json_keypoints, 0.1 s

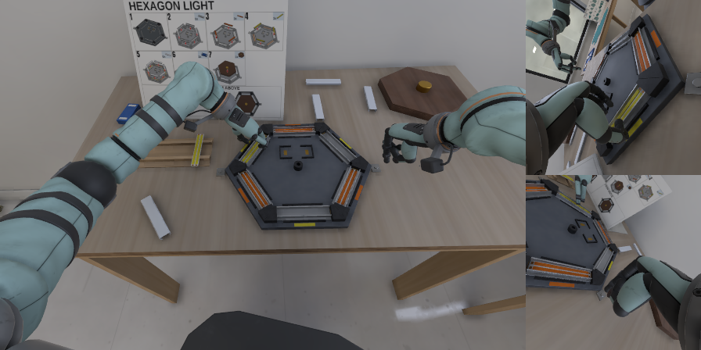R 520 -163 88, 0 0 -100, 81 58 0, 0, tips 18 37 67, 15 40 104, 5 37 62. L 561 140 30, 22 -16 -96, 31 95 -9, 16, tips 14 -19 91, 14 -59 91, 6 -37 62. Base. Head 12 46. Camera 145 16 494, 57 15 -81, 21 -98 -3
{"right": {"points": [520.4, -162.9, 207.7, 512.4, -169.2, 87.7, 528.6, -157.6, 87.7], "thumb": [17.5, 36.7, 67.5], "index": [14.6, 40.2, 104.3], "middle": [5.0, 36.7, 62.5]}, "left": {"points": [535.2, 159.7, 145.1, 567.0, 157.3, 28.1, 555.8, 122.9, 31.4], "thumb": [14.2, -19.1, 90.7], "index": [13.9, -59.4, 91.4], "middle": [5.6, -36.6, 61.7]}, "base": [0.0, 0.0, 0.000], "head": [0.210, 0.802]}

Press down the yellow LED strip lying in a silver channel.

{"right": {"points": [521.9, -144.9, 208.1, 513.8, -151.3, 88.1, 529.9, -139.5, 88.1], "thumb": [18.2, 37.5, 68.0], "index": [14.3, 39.7, 104.7], "middle": [4.8, 36.1, 63.0]}, "left": {"points": [532.6, 170.6, 163.0, 563.2, 169.6, 45.5, 552.5, 134.8, 48.7], "thumb": [13.4, -19.3, 90.7], "index": [13.7, -59.5, 91.3], "middle": [5.6, -36.6, 61.9]}, "base": [0.0, -0.1, 0.000]}
